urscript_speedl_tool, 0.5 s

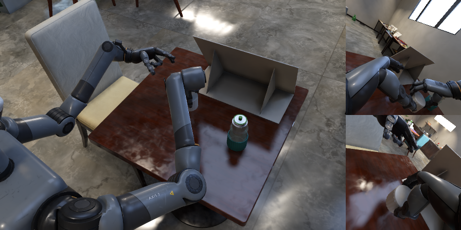R 9 836 818, 0 100 0, 0 0 100, 58, tips 16 9 124, 27 84 125, 6 84 125, -13 40 61. L -95 757 931, 69 27 -67, -70 0 -71, 94, tips 17 9 123, 29 -102 125, 6 -102 125, -13 -40 67. Camera 1692, -5 75 66, 100 7 0

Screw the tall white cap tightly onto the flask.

speedl(in_tool([-0.131, -0.132, -0.145, -0.01, -0.01, -0.60]), a=5) # right
rq_move(139) # right
set_thumb([0.000, 0.000, 0.000]) # right
set_index([0.000, 0.000, 0.000]) # right
set_middle([0.000, 0.000, 0.000]) # right
set_ring([0.000, 0.004, -0.006]) # right
speedl(in_tool([0.002, -0.002, 0.246, 0.00, 0.00, 0.00]), a=5) # left
rq_move(6) # left
set_thumb([0.000, 0.000, 0.000]) # left
set_index([0.000, 0.000, 0.000]) # left
set_middle([0.000, 0.000, 0.000]) # left
set_ring([0.000, 0.000, 0.000]) # left
